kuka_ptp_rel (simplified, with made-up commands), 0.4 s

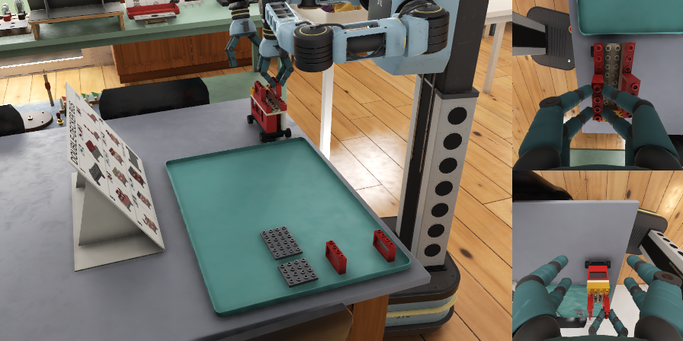R joints 60 58 -53 98 -86 95 24, 471 -241 918, -8 34 -94, -97 -22 1, 80, tips 19 -48 131, 19 48 131, -19 48 131, -19 -48 131. L joints 85 10 -84 95 -93 95 96, 400 -46 922, -3 -1 -100, 98 20 -3, 9, tips 18 12 130, 19 -13 130, -19 -12 131, -19 12 131. Torso joints 649. Base. Camera 574 1417 1510, -6 -85 -52, -100 9 -3

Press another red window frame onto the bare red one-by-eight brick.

R: PTP_REL {A1 0.03, A2 -0.12, A3 -0.04, A4 -0.19, A5 -0.04, A6 0.04, A7 -0.08}
R: GRIP(79.8)
L: PTP_REL {A1 -0.43, A2 0.19, A3 -0.40, A4 -0.07, A5 -0.43, A6 -0.45, A7 -0.27}
L: GRIP(0.0)
L: SET_thumb({thumb_x 1.2, thumb_y 0.1, thumb_z 0.1})
L: SET_index({index_x -1.0, index_y 0.2, index_z 0.2})
L: SET_middle({middle_x -1.0, middle_y 0.2, middle_z -0.7})
L: SET_ring({ring_x -1.0, ring_y -0.2, ring_z -0.1})
